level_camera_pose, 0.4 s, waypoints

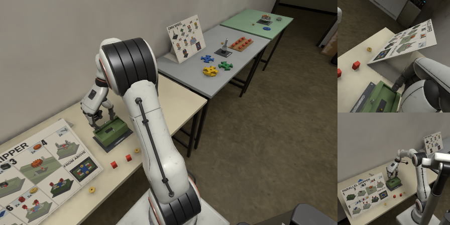R -318 628 501, 5 100 1, -65 4 -76, 35, tips 21 28 177, 21 107 179, 9 62 106, -14 57 94, -30 55 84. Base. Camera 756, 0 74 67, 100 0 0
R420657375505600501435504424035t500500500i500500500m500500500r500500500l500500500 B500500500

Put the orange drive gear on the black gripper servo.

R421657375505600501435504424098t500456498i500541498
